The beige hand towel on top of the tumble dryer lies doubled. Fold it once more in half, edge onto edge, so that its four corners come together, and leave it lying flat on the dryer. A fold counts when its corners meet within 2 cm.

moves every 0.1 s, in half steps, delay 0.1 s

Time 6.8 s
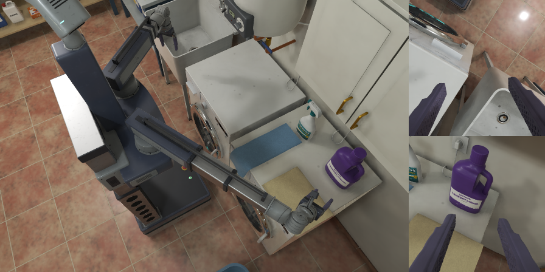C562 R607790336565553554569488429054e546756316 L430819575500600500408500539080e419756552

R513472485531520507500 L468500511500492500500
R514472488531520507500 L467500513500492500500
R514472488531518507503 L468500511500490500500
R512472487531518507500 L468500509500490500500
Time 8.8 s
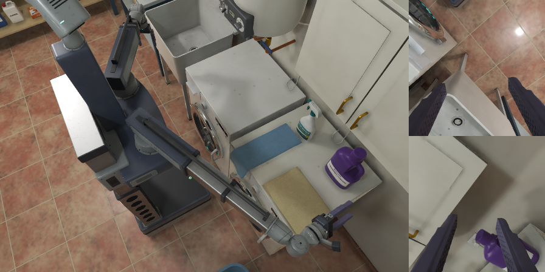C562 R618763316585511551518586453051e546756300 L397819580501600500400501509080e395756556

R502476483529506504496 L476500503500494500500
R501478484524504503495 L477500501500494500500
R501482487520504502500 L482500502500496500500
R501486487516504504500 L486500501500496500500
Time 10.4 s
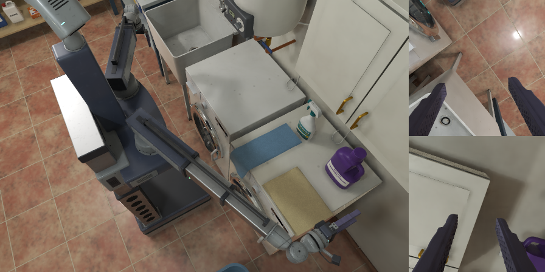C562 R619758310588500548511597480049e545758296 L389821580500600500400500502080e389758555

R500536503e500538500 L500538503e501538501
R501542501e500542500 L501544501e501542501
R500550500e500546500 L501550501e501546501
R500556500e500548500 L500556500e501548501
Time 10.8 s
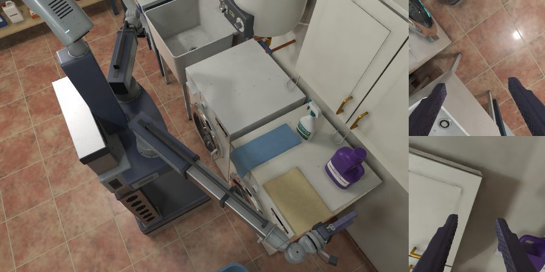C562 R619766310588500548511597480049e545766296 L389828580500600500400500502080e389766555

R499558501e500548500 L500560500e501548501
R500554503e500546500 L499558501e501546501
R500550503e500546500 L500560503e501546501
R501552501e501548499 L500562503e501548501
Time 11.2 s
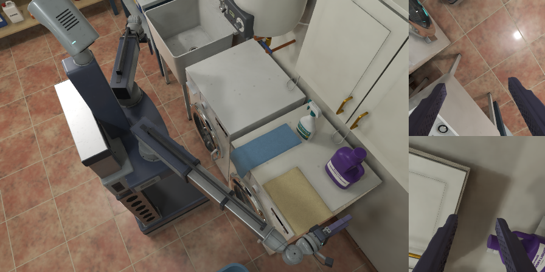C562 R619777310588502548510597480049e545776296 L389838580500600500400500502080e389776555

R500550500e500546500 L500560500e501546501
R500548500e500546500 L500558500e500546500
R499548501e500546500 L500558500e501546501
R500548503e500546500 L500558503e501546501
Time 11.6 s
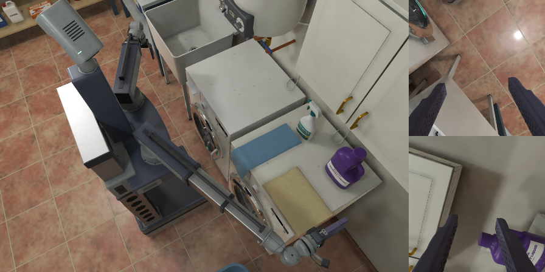C562 R619787310588501548510597480049e545786296 L389848580500600500400500502080e389786555

R501550501e500546500 L500558503e501546501
R501550501e501546499 L500558500e501546501
R500552500e500546500 L500560500e500546500
R499552501e500546500 L500560500e501546501
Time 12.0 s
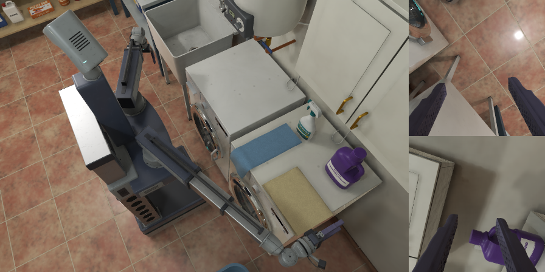C562 R619797310588501548510597480049e545796296 L389858580500600500400500502080e389796555

R499550501e500546500 L500560503e501546501
R500548503e500546500 L501558501e501546501
R501548501e500548500 L500560500e501548501
R501550501e501548499 L500560500e500548500
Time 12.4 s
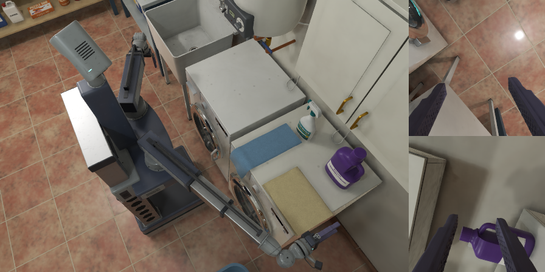C562 R619807310588502548510597480049e545806296 L389868580500600500400500502080e389806555

R500550500e500546500 L499560501e501546501
R499552501e500546500 L500560503e501546501
R499550501e500546500 L500560500e501546501
R501550501e500546500 L500558500e501546501
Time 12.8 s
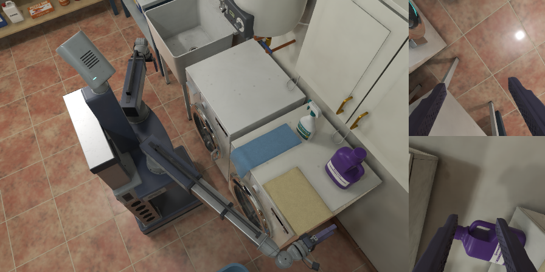C562 R619818310588502548509597480049e545818296 L389879580500600500400500502080e389818555

R501548501e501546499 L500558500e501546501
R501550501e500548500 L500560503e501548501
R499552501e500546500 L500560503e501546501
R500552500e500546500 L500560500e501546501
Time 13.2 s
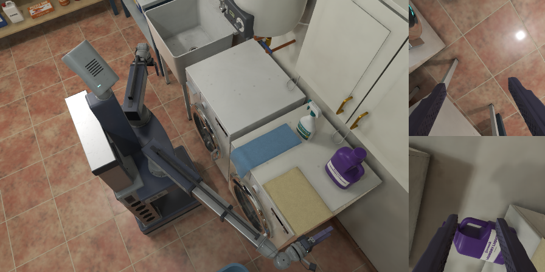C562 R619828310588501548510597480049e545828296 L389889580500600500400500502080e389828556

R500550500e500548500 L500560500e500548500
R501548501e500546500 L500558500e501546501
R500548503e500546500 L500558503e501546501
R500550503e500548500 L500560500e501548501
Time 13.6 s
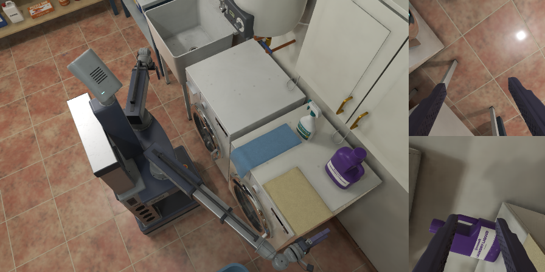C562 R619838310588501548510597480049e545838296 L389899580500600500400500502080e389838555

R500550500e500546500 L500560500e501546501
R500548500e500546500 L500558500e501546501
R500542500e500546500 L500552503e501546501
R500536503e500546500 L500544503e501546501
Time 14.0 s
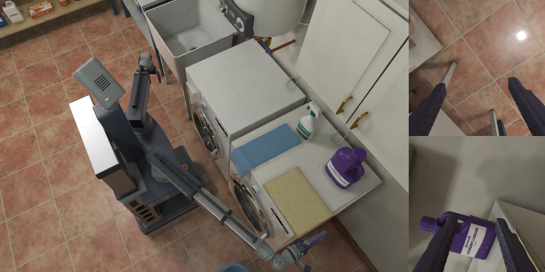C562 R619847310588501548510597480049e545846296 L389908580500600500400500502080e389846555

R500528503e500536500 L500534500e501536501
R499520501e500524500 L500522500e500524500
R500512500 L500512500
hold
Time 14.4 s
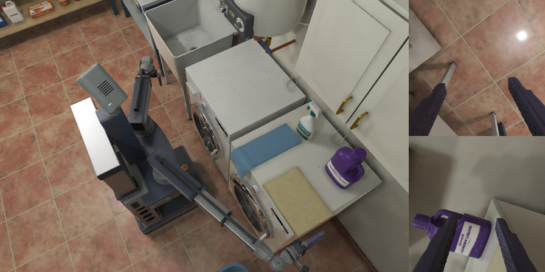C562 R619854310588500548511597480049e545854296 L389916580500600500400500502080e389854555

L500502500
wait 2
R500502500 L500504500
R500512500e500514500 L500514500e501514501
R499526501e500530500 L500528503e501530501
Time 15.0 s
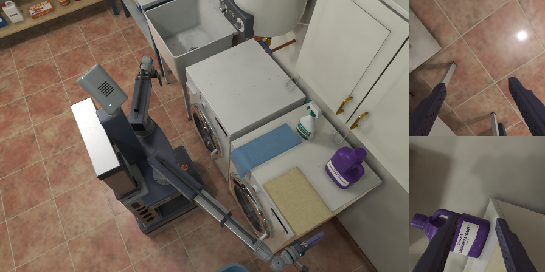C562 R619854310588500548511597480049e545855296 L389917580500600500400500502080e389855555

R500542503e500540500 L500544503e501540501
R501554501e500546500 L500556500e501546501
R501556501e501548499 L500560500e500548500
R500554500e500546500 L500560500e501546501
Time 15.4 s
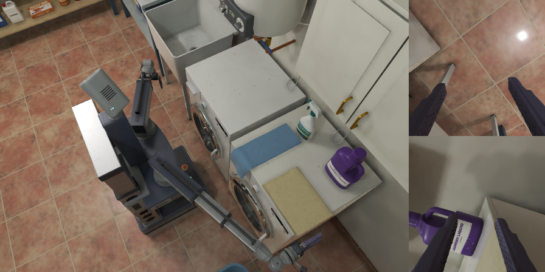C562 R619864310588501548510597480049e545864296 L389925580500600500400500502080e389864555

R499552501e500546500 L501558501e501546501
R500550500e500546500 L500558500e501546501
R501544501e500546500 L499552501e501546501
R501532501e500540500 L499540501e501540501
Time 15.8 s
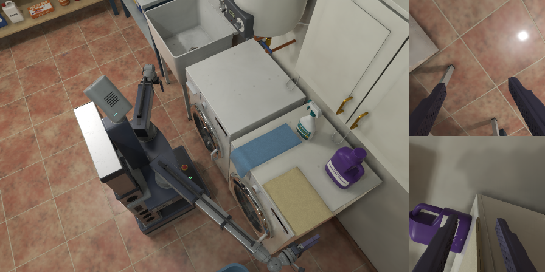C562 R619873310588501548510597480049e545872296 L389934580500600500400500502080e389872555

hold
hold
hold
hold
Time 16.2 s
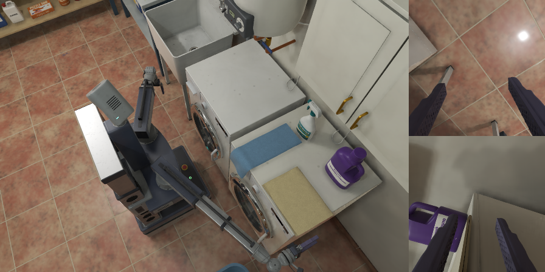C562 R619877310588500548511597480049e545877296 L389939580500600500400500502080e389877555

R499498501500500500496 L500500500
R499498504
R498498509500500500491
R498498511
R498498511
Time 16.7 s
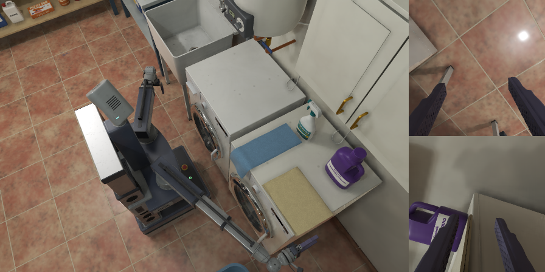C562 R619877311588500548511597480042e545877297 L389939580500600500400500502080e389877555

R498498511500500500496
R498498514
R498498514500498500496
R498498514
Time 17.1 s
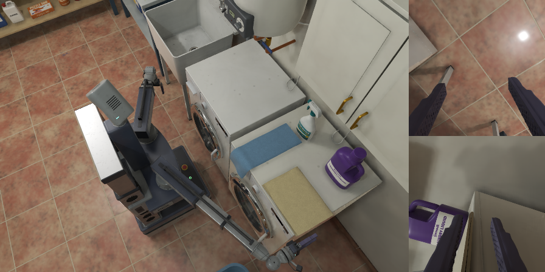C562 R618877313588500548511597480036e545877299 L389939580500600500400500502080e389877555

R496498513500500500495
R495498514500500500500
R496498513
R496500513
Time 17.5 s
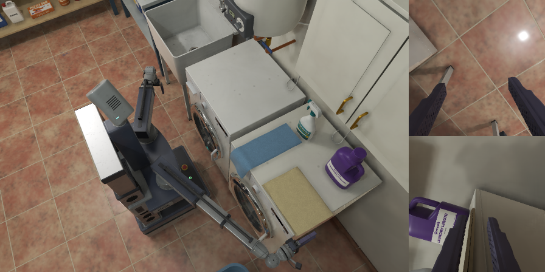C562 R617877316587500549511597481027e544877301 L389939580500600500400500502080e389877555

R496500513
R496498513
R498498511500500500503
R498498511
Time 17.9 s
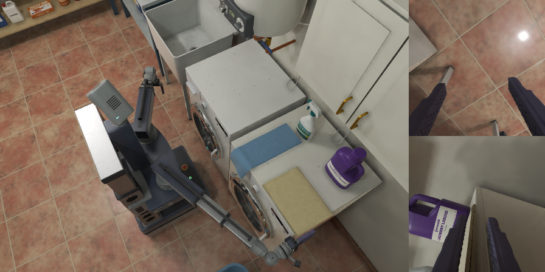C562 R617877318587500549511597480027e543877304 L389939580500600500400500502080e389877555

R498498511
R498498511
R498498511500498500503
R496498510500498500496
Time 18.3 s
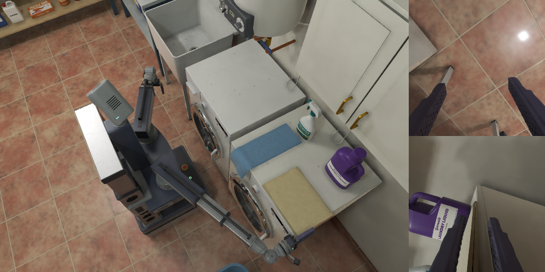C562 R616877320587500549511597481030e542877306 L389939580500600500400500502080e389877555

R496498510
R498500509
R498500509
R499500507
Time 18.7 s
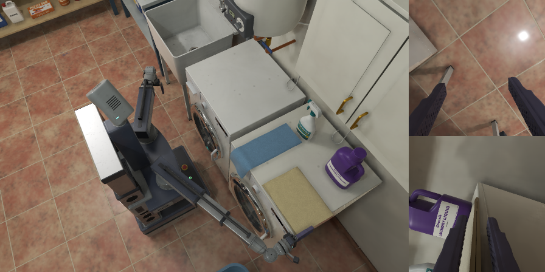C562 R615877322587500550511597481026e542877307 L389939580500600500400500502080e389877555

R499498507
R500498506
R499498504
R499498504
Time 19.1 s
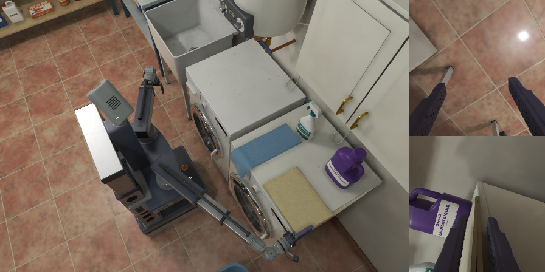C562 R615877323587500550511597481026e542877308 L389939580500600500400500502080e389877555

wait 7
R501500501500500500497
R500500503500500500495
hold
R497498503
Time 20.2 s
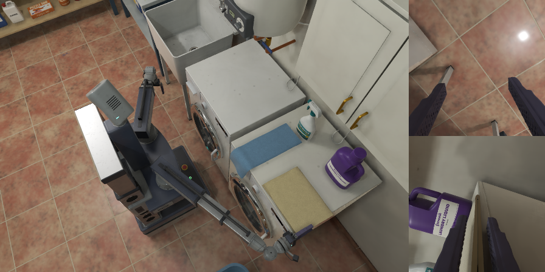C562 R615877324587500550511597481026e541877309 L389939580500600500400500502080e389877555

R499498501500500500495
R499498501500500500495
R500498503500500500495
R500498503500500500495
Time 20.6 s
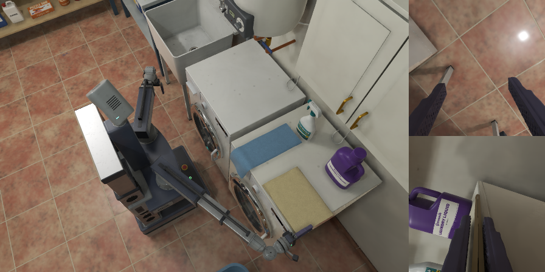C562 R615877324587500550511598481016e541877309 L389939580500600500400500502080e389877555

R500498503500500500496
R500498503500500500497
hold
hold
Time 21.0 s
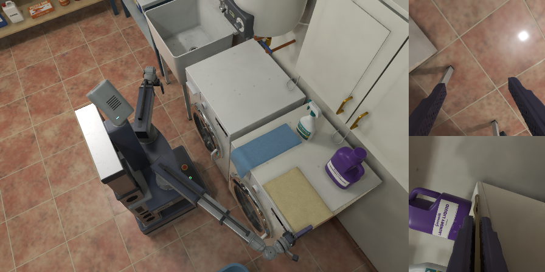C562 R615877324587500549510598480009e541877309 L389939580500600500400500502080e389877555

R500496503500500500497
hold
R499498504499498499500
hold
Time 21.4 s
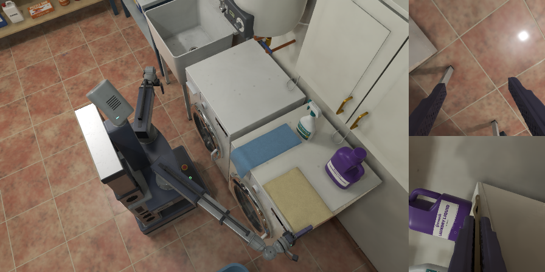C562 R615877324587500549511598481008e541877309 L389939580500600500400500502080e389877555

hold
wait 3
R500494503 L501496501
R500482503e500484500 L501482501e501484501
R500464503e499466501 L500464500e501466501
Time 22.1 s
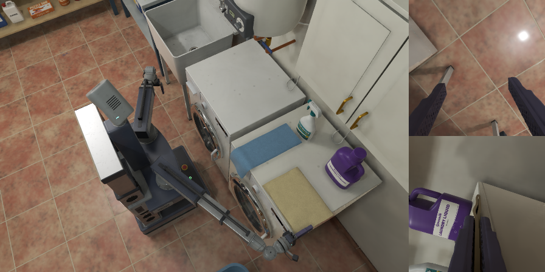C562 R615876324587500549511597481007e541875309 L389938580500600500400500502080e389875555

R499448501500500500497e499454501 L500450500e501454501
R499444501e499452501 L500444500e501452501
R500448500e500452500 L501450501e501452501
R500460500e500460500 L499458501e501460501
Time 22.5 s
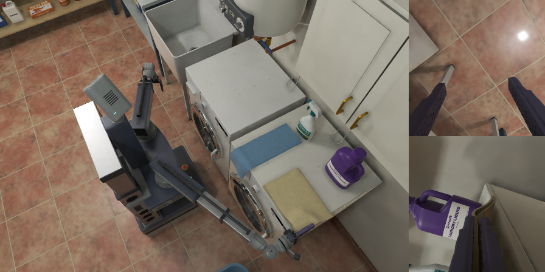C562 R615867324587500549511597481007e541868309 L389929580500600500400500502080e389868555

R500480500500500500505 L499478501
R500494500
hold
hold
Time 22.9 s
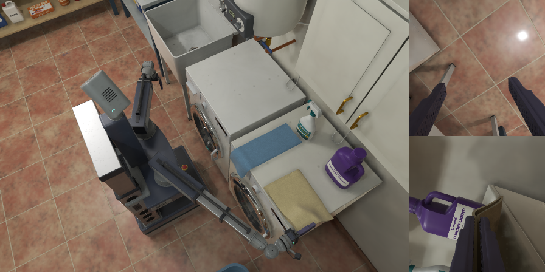C562 R615863324587500549511597480006e541863309 L389926580500600500400500502080e389863555

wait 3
R501496501497500497500
R500494503491500495500
R499492504484502488500
R497490506477502484500
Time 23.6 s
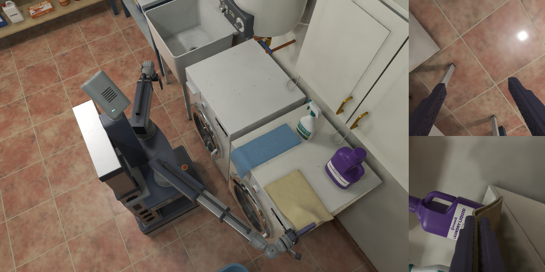C562 R615863324587500549513597478006e541863309 L389926580500600500400500502080e389863555

R496490507474502481500
R495488509472502480500
R495488509472502480500
R496486510474504479500
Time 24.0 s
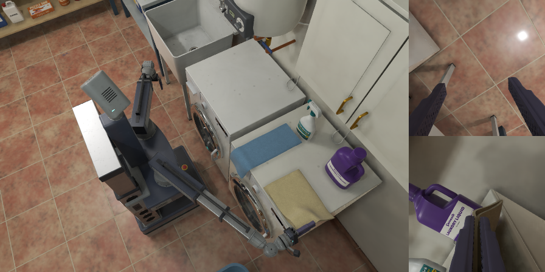C562 R614861326588497548524589461006e540863311 L389926580500600500400500502080e389863555

R496488510475504480500
R495488512474504481500
R495488512474504481500
R495488514475504480500
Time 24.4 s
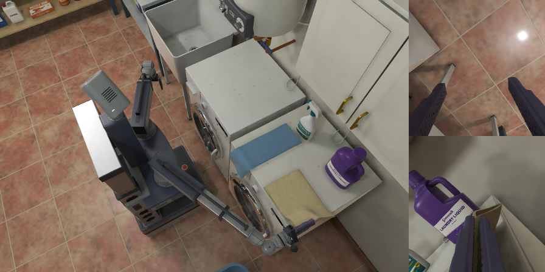C562 R613859327588494547534576445006e538863313 L389926580500600500400500502080e389863555

R495486514476504481500
R494486513476504481500
R492488515476504481500
R491488516478504483500
